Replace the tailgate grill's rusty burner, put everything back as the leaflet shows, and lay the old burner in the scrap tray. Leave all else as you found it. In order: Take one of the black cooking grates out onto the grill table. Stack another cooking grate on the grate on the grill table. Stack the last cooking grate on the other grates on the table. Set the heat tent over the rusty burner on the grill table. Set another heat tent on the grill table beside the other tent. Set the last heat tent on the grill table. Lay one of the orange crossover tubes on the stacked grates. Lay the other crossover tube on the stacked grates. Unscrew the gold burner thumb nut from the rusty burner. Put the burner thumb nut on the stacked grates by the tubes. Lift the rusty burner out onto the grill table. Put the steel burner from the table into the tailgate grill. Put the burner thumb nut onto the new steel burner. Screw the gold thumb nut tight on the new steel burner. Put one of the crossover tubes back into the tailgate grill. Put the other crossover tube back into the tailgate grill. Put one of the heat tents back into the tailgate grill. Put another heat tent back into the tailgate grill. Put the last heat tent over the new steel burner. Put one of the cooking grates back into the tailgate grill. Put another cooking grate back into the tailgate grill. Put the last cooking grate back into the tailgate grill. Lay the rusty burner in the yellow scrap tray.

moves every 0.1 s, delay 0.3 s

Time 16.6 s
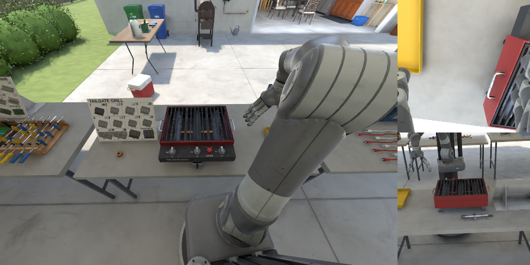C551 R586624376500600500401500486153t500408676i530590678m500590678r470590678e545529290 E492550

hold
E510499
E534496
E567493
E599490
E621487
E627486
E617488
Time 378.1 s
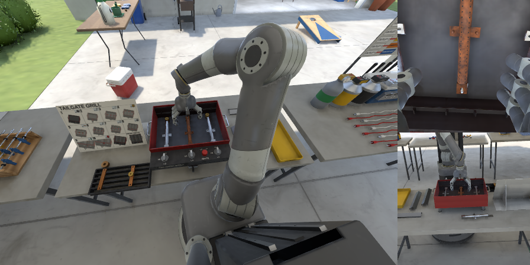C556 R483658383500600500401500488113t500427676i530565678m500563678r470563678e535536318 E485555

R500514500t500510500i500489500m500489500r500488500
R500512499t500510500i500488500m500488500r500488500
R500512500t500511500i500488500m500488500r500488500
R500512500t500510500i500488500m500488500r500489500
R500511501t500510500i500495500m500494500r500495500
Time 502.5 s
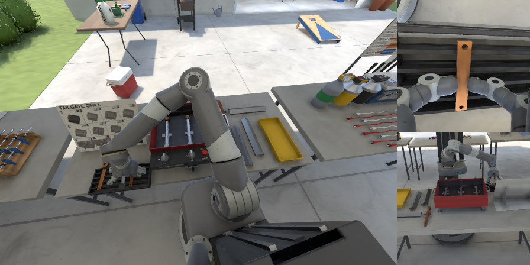C556 R407686306483599498402483487011t500481658i530605672m500514661r470606670e497575349 E485555

R500490500
R500488500i500499500r500495502
R500489499
R500494499i500497501
Ri500495503
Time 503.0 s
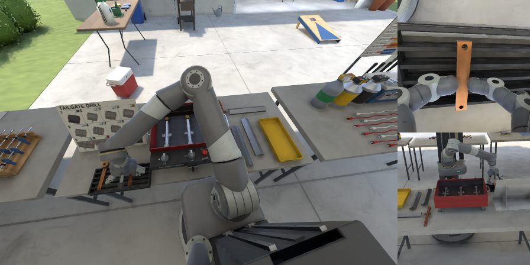C556 R407681306483599498402483487011t500481658i530607671m500514661r470595676e498573348 E485555

Ri500494503
Ri500494503
R502492501500502500500
R505473505499506500500i500496502
R507458507499509500500e522480495
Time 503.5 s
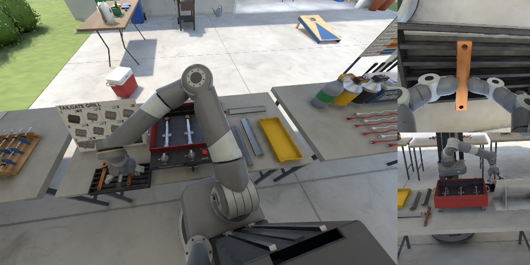C556 R407680305483599498402483487011t500481658i530600674m500514661r470594676e499572348 E485555

R508455507500510500500
R509460508500511500500
R513468512500513499500e523484493
R517475517500515499500
R517479518499516499500
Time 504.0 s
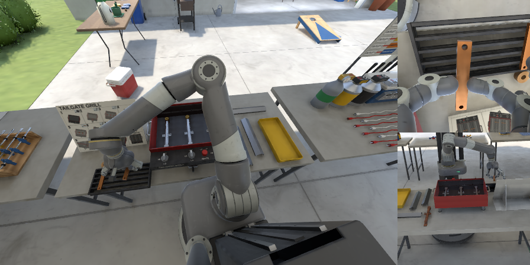C556 R411660309482598500402482504011t500481658i530596676m500514661r470594676e510561344 E485555

R518479517499515499500
R518479518500515500500
R519482520500516500500e525490493
R522490521500516499500
R523497523499516499500
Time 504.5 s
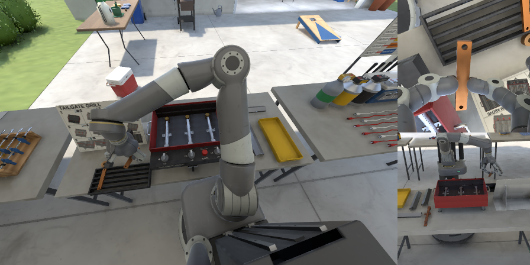C556 R420647318483598504407482532011t500481658i530596676m500514661r470594676e524554340 E485555

R524499524499516500500
R524499526500516500500e523497496
R524499526500516499500
R523499526500516499500
R523499526500516499500
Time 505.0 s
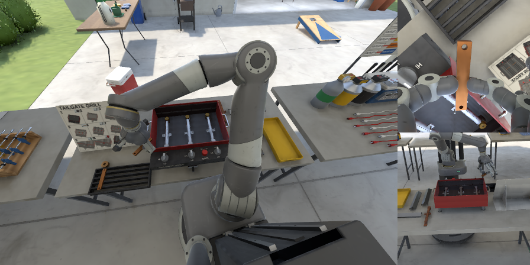C556 R433645331485599508422483560011t500481658i530596676m500514661r470594676e538551337 E485555

R523498526500516499500e518498493
R522497525500517500500
R523497525500517500500
R524499525500516499500
R524500525500516499500
